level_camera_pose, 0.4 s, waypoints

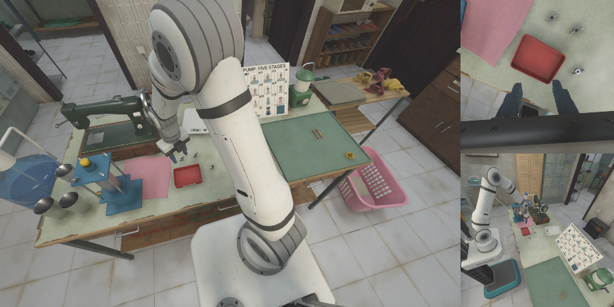R -209 614 429, 1 100 0, 68 0 74, 45. Base. Camera 801, 0 81 59, 100 0 0
R448654357501600500568500574045 B500500500

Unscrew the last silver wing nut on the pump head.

R420635343500600500580500560045
